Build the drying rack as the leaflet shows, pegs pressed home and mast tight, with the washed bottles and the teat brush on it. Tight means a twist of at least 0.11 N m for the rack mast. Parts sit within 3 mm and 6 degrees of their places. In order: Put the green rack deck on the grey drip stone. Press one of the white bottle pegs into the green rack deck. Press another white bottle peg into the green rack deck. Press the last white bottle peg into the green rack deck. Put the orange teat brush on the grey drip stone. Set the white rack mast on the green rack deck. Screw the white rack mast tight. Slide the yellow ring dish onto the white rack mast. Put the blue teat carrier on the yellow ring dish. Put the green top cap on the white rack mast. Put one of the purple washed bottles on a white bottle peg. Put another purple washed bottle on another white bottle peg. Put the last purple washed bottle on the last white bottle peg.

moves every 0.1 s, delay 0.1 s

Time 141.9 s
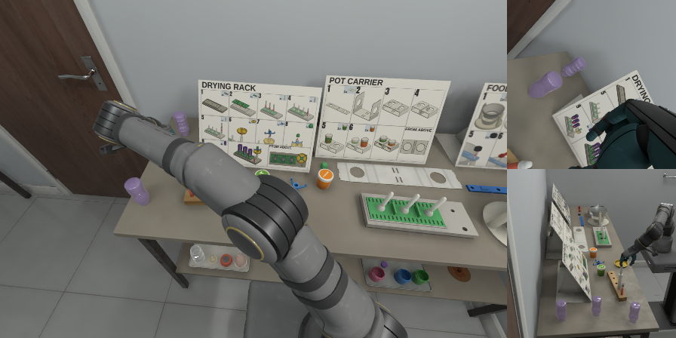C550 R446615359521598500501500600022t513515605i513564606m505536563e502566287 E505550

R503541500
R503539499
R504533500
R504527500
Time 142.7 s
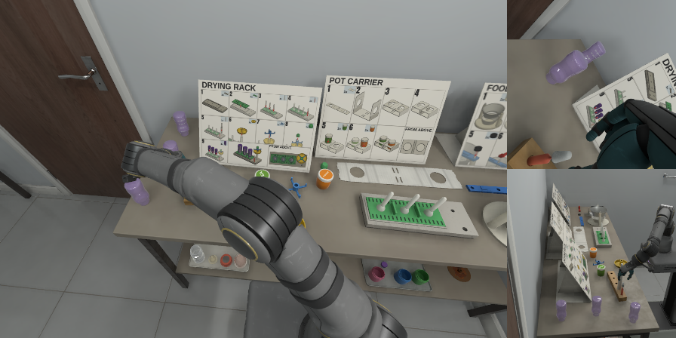C550 R447636359521598500501500600022t513515605i513564606m505536563e501568287 E505550

hold
hold
R500501500
R500503500
R501507500
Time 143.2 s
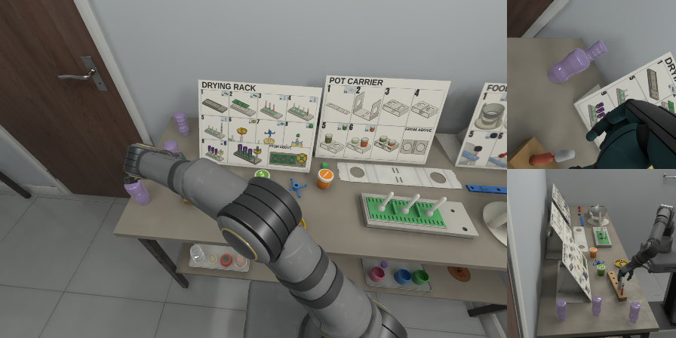C550 R447637359521598500501500600022t513515605i513564606m505536563e500568287 E505550

R501510500
R501513500
R501515500
R501515500
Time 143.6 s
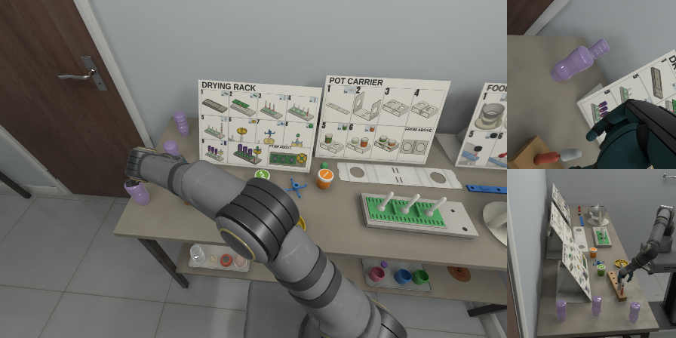C550 R447641359521598500501500600022t513515605i513564606m505536563e500569288 E505550

R501513500
R501510500
R501507500
hold
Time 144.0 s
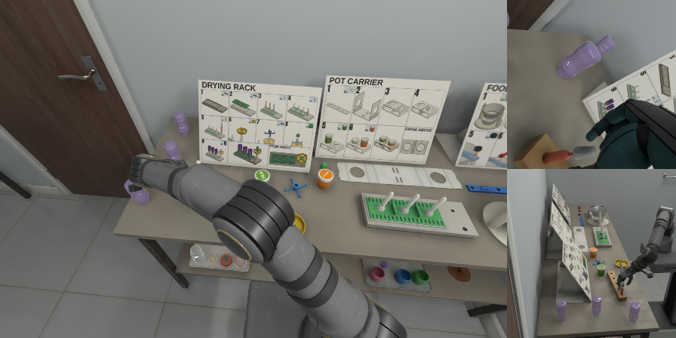C550 R447645359521598500501500600022t513515605i513564606m505536563e499570288 E505550

hold
R501500501
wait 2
Rt500505500i500494500
hold
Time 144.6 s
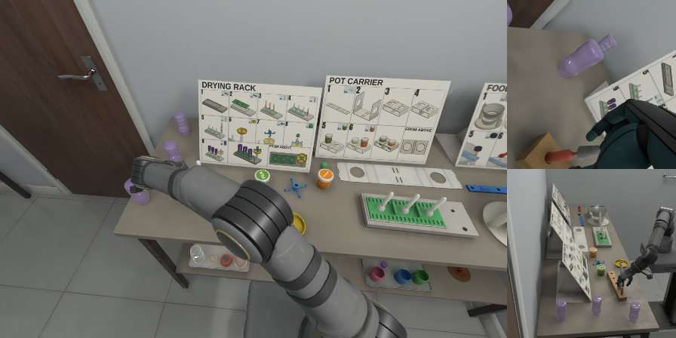C550 R447646359521598500501500600021t513516605i513562606m505536563e499571288 E505550

Rt500505500i500493500
Rt500505500i500493500
Rt500504500i500493500
Rt500505500i501493500
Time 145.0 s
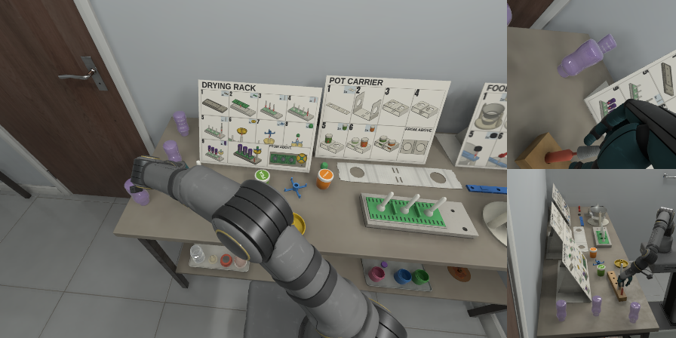C550 R447646359521598500501500600010t513522605i513554606m505536563e499571288 E505550

Rt500505500i501493500
Rt500505500i501493500
Rt500505500i501493499
Rt500503499i500495498m500500499
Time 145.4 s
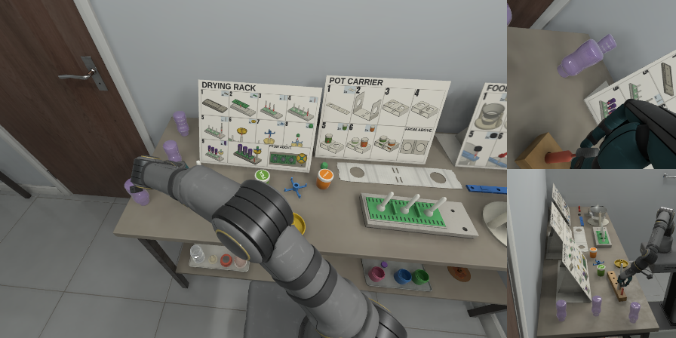C550 R447645359521598500501500600004t513526605i514548607m505537563e499570288 E505550

Rt500507498i501492497m500500498
Rt501508497m500500497
Rt501509497i502492497m500500497
Rm500500497
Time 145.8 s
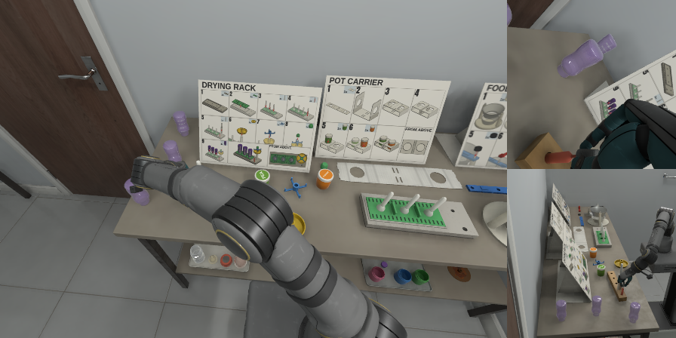C550 R447646359521598500501500600003t513526605i514547606m505537560e499571288 E505550

Ri501492497m500500497
hold
Rt501508498m500500497
hold
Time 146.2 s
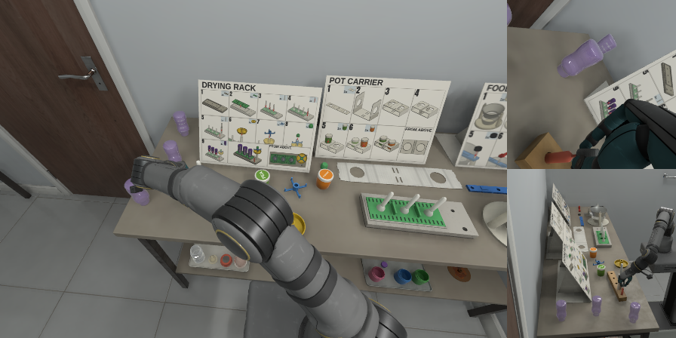C550 R447646359521598500501500600002t513527604i514546606m505537557e499571288 E505550

R501499500
R501497500
R501495500
R501494500
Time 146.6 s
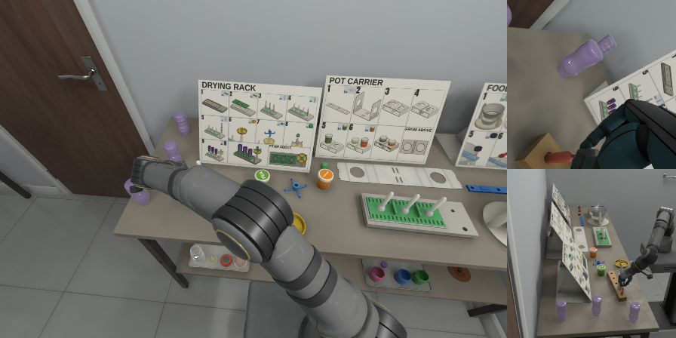C550 R447645359521598500501499600003t513526604i514546606m505537555e499570288 E505550

R501494500i501492498m500501499
R501494500
R501494500
hold
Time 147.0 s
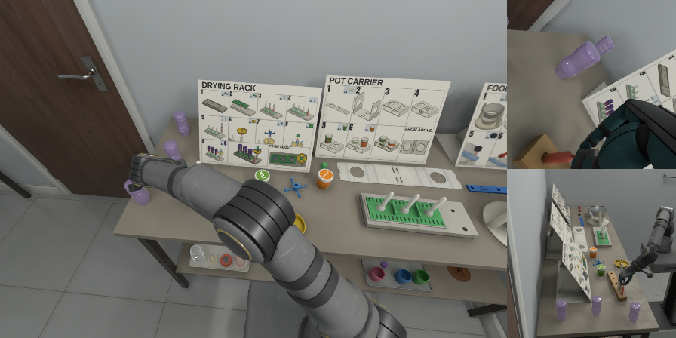C550 R447643359521598500501499600003t513527604i513547606m505538554e499570288 E505550

hold
hold
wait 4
R501496501
R501491501
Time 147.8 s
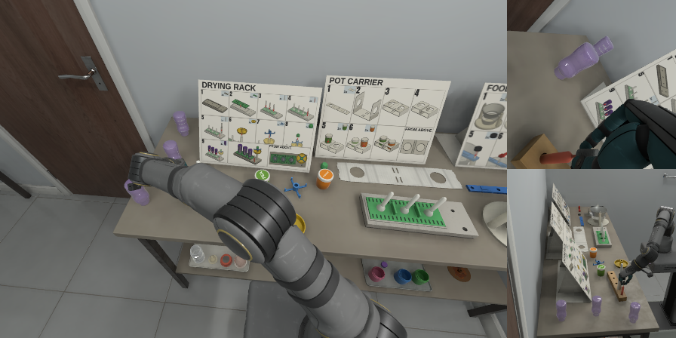C550 R447642359521598500501499600003t513526604i513547606m505538554e499569288 E505550

R501485500
R501479500
R501473500
R502468502
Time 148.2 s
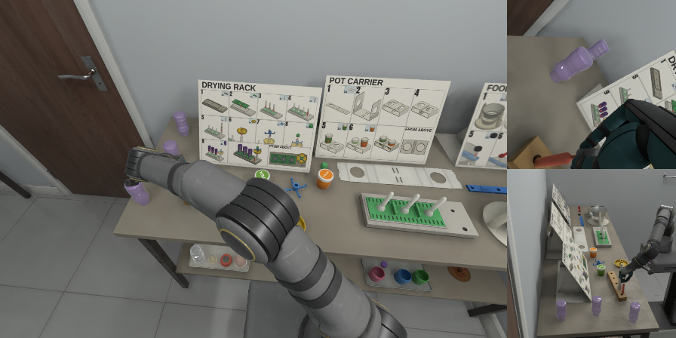C550 R447635359521598500501499600003t513527604i513547606m505538554e501568287 E505550

R504461506
R508457511
R516457521
R524460529
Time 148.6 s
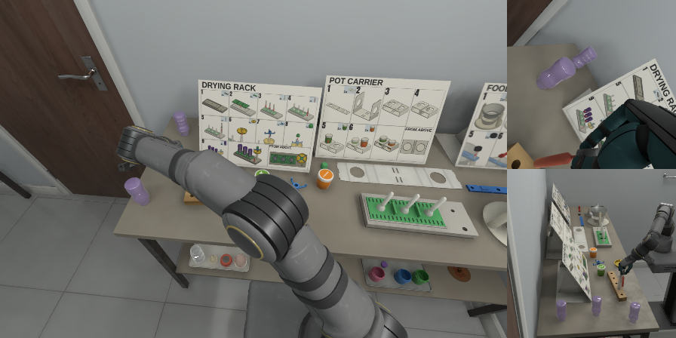C550 R449623362521598500501499600003t513527604i513546606m505538554e503565288 E505550

R536469530
R546477526
R554486518
R558493512
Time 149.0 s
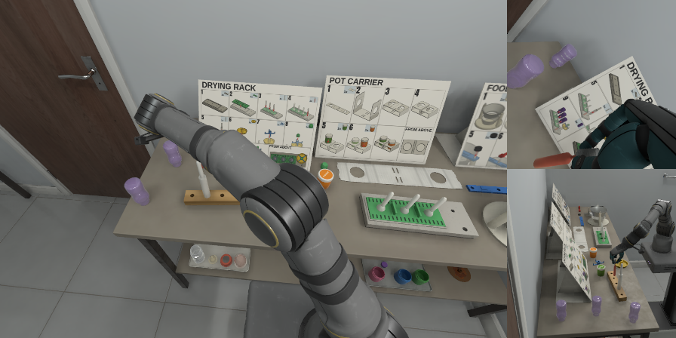C550 R466613371521598500501500600003t513527604i513546606m505538554e511561289 E505550

R560498509
R561500508
R562500508499500500500
R563500508
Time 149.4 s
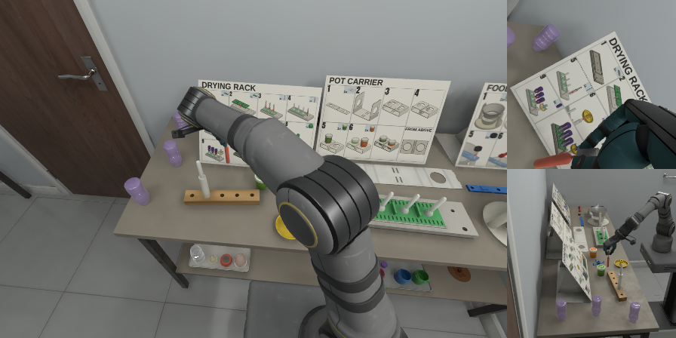C550 R484613374521598500501500600003t513527604i513546606m505538554e521554284 E505550

R562499507
R561499507
R560500506
R561500505
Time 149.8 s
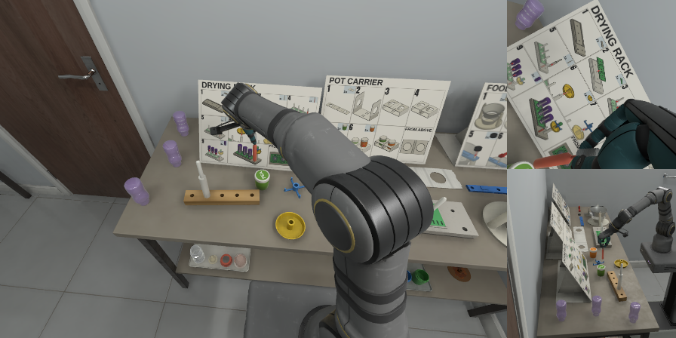C550 R507613376521598500501500600003t513527604i513546606m505538554e529550281 E505550

R561500503
R561500501
R562500499500503500500
R562500497500506500500
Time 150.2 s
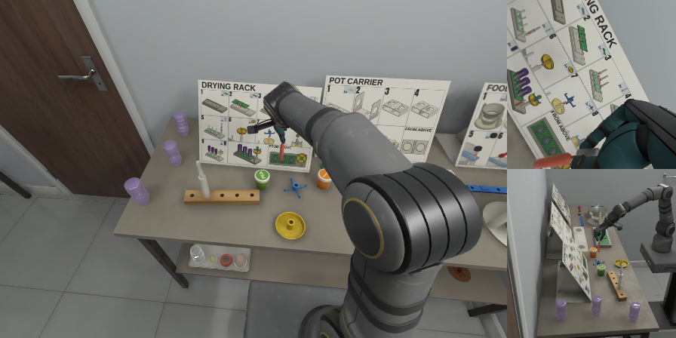C550 R528614376521598500502500600003t513527604i513546606m505538554e535548277 E505550

R561499495500508500500
R561499494500508499500
R560499492500508499500
R560500490499508500500
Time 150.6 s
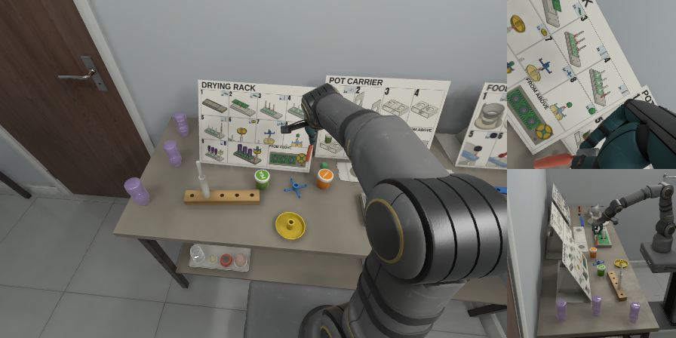C550 R548614374521598498512500599003t513527604i513546606m505538554e538547274 E505550

R560500488499508500500
R560500488500508500500
R560499488500508499500
R560499488500508500500
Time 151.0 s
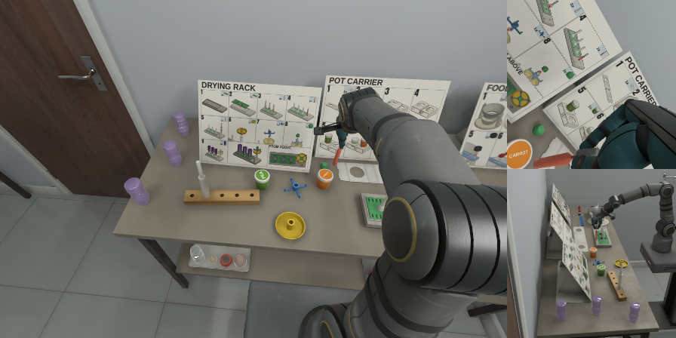C550 R569614369521598495521500598003t513527604i513546606m505538554e541547272 E505550

R560500488500508500500
R560500489500508500500
R561500488500508499500
R560500488500508499500
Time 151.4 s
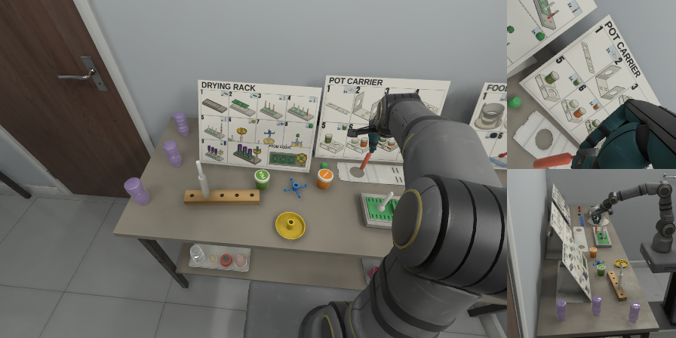C550 R586613366520598493529500596003t513527604i513546606m505538554e544547274 E505550

R560500486500509500500
R560500486500509500500
R559502483500509500500
R558503481500509499500
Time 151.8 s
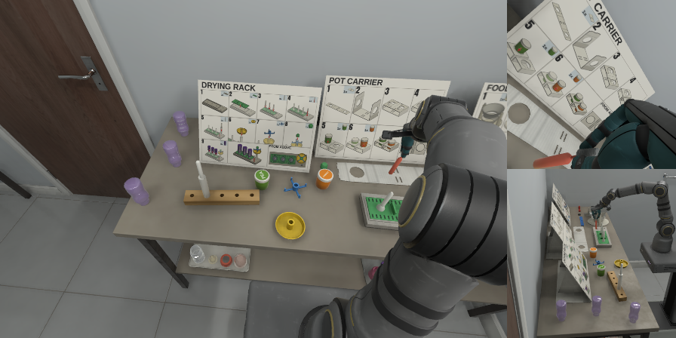C550 R607614360519598491539501592003t513527604i513546606m505538554e548549277 E505550

R556504478500508499500
R556505476500506499500
R554506473500506500500
R552507470500506500500
